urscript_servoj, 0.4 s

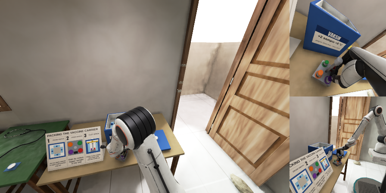R joints -26 29 123 -92 36 124, 578 142 82, 2 0 -100, 85 -52 2, 12, tips 22 42 177, 22 87 178, 9 64 89, -15 61 80, -31 60 72. Torso joints 525. Base. Camera 29 130 899, 84 -26 -47, -30 -96 0
servoj([-0.4615, 0.5063, 2.1511, -1.6082, 0.6359, 2.1574])
rq_move(232)
set_thumb([0.022, 0.042, 0.177])
set_index([0.022, 0.087, 0.178])
set_middle([0.009, 0.064, 0.089])
set_ring([-0.015, 0.061, 0.080])
set_little([-0.031, 0.060, 0.072])
set_torso([0.525])
set_base([0.000, 0.000, 0.0000])

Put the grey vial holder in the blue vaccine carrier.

rq_move(217)
set_thumb([0.022, 0.037, 0.177])
set_index([0.021, 0.095, 0.178])
set_middle([0.009, 0.062, 0.101])
set_ring([-0.015, 0.057, 0.089])
set_little([-0.030, 0.056, 0.081])
